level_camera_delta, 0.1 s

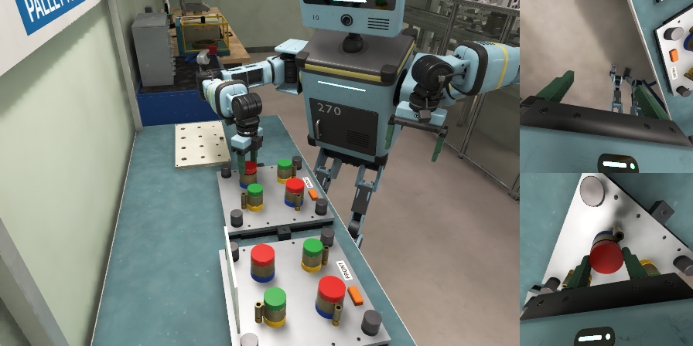R -41 605 963, 0 100 0, 53 0 84, 56. L 402 462 812, 0 100 0, -84 0 55, 110. Base. Camera 1589, 0 55 84, 100 0 0

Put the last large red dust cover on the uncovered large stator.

R500504500500500500490 L500500500 B500500500
